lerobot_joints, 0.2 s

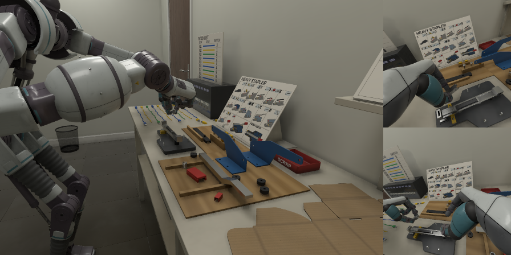R joints 31 63 -7 119 91 -53 29, 604 -268 196, -12 69 -72, 98 17 0, 15, tips 22 33 153, 23 83 155, 9 55 93. L joints 93 34 -88 128 29 -90 112, 596 -52 129, 9 -29 -95, -97 -23 -2, 0, tips 22 -44 154, 24 -74 155, 9 -54 85. Torso joints 467. Camera 534 -1143 385, 14 95 -30, 99 -14 0
{"right_j1.pos": 30.7, "right_j2.pos": 63.2, "right_j3.pos": -6.6, "right_j4.pos": 118.7, "right_j5.pos": 90.9, "right_j6.pos": -52.5, "right_j7.pos": 28.5, "right_grip.pos": 13, "right_thumb_x.pos": 21.7, "right_thumb_y.pos": 33.4, "right_thumb_z.pos": 152.9, "right_index_x.pos": 23.2, "right_index_y.pos": 82.7, "right_index_z.pos": 155.1, "right_middle_x.pos": 8.6, "right_middle_y.pos": 54.6, "right_middle_z.pos": 92.7, "left_j1.pos": 93.3, "left_j2.pos": 33.7, "left_j3.pos": -88.0, "left_j4.pos": 128.2, "left_j5.pos": 28.9, "left_j6.pos": -89.5, "left_j7.pos": 111.5, "left_grip.pos": 0, "left_thumb_x.pos": 22.1, "left_thumb_y.pos": -44.3, "left_thumb_z.pos": 153.6, "left_index_x.pos": 24.1, "left_index_y.pos": -74.1, "left_index_z.pos": 155.1, "left_middle_x.pos": 8.8, "left_middle_y.pos": -54.4, "left_middle_z.pos": 85.2, "t1.pos": 467.0}

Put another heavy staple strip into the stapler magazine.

{"right_j1.pos": 31.0, "right_j2.pos": 67.8, "right_j3.pos": -6.9, "right_j4.pos": 121.4, "right_j5.pos": 85.3, "right_j6.pos": -54.1, "right_j7.pos": 30.2, "right_grip.pos": 12, "right_thumb_x.pos": 21.8, "right_thumb_y.pos": 33.4, "right_thumb_z.pos": 152.9, "right_index_x.pos": 22.8, "right_index_y.pos": 83.3, "right_index_z.pos": 154.9, "right_middle_x.pos": 8.5, "right_middle_y.pos": 54.8, "right_middle_z.pos": 92.2, "left_j1.pos": 95.9, "left_j2.pos": 27.9, "left_j3.pos": -89.2, "left_j4.pos": 125.3, "left_j5.pos": 33.8, "left_j6.pos": -98.8, "left_j7.pos": 108.6, "left_grip.pos": 0, "left_thumb_x.pos": 23.0, "left_thumb_y.pos": -48.3, "left_thumb_z.pos": 152.5, "left_index_x.pos": 24.7, "left_index_y.pos": -70.0, "left_index_z.pos": 154.1, "left_middle_x.pos": 8.7, "left_middle_y.pos": -54.3, "left_middle_z.pos": 85.9, "t1.pos": 467.2}
